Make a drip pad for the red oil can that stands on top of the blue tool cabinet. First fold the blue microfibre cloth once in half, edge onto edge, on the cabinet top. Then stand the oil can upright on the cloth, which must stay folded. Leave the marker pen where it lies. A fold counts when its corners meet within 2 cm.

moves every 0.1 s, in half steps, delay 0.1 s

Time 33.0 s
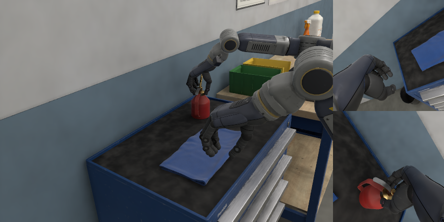C525 R526600514504599513405500531031t515523624i521568626m504571626r488562622l472564609e627560505 L525579373485599509586517451020t515471624i521436625m504436625r487435622l472434609e592598343

R502434486t502526492
R502426473t502529490i499482495m501488496
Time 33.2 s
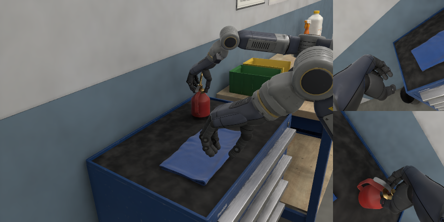C525 R527596514505599513405500531031t515523624i521569626m504571626r488562622l472564609e627558505 L525579374485599508586517451020t515471624i521436625m504436625r487435622l472434609e592598343

R501444444t502532489i499481494m501487496e486464501
R501472414t502533488i499480494e483472500
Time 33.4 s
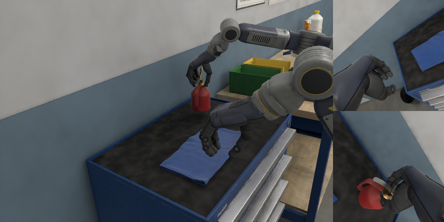C525 R526588512504599513405500531031t515524624i521569626m504571626r488562622l472564609e626555505 L525579374485599508586517451020t515471624i521436625m504436625r487435622l472434609e592598343

R502488399t502532488
R501492394t502531489i499481494
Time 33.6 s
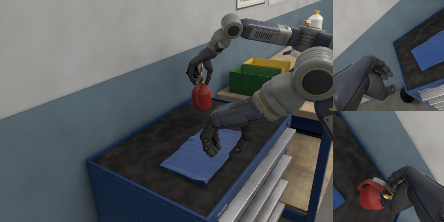C525 R526585503504599513405500531031t515524624i521568626m504571626r488562622l472564609e624551505 L525579373485599508586517451020t515471624i521436625m504436625r487435622l472434609e592598343

R501496392t502529490e460488493
R501496392e453488490
